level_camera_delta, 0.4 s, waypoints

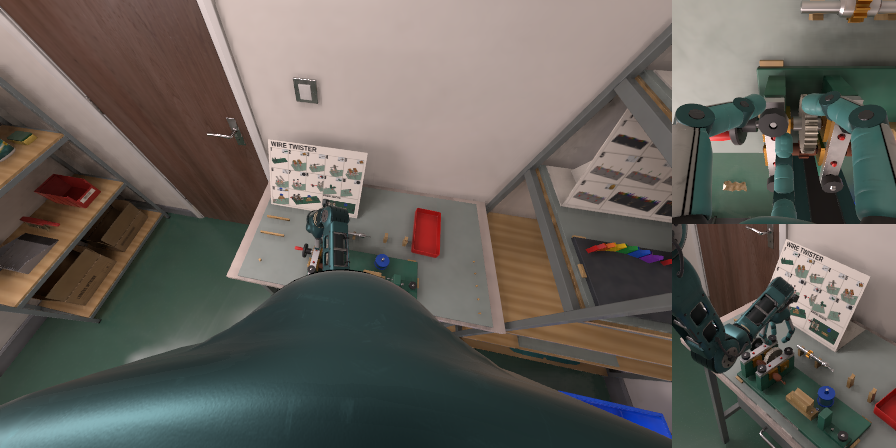R -56 785 385, 0 100 0, 75 0 -66, 40, tips 0 -28 152, 24 14 152, -25 14 153. Base. Camera 912, 0 87 50, 100 0 0

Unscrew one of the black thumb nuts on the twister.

R495500487500500500501t500501500i501500500m500500500 B500500500
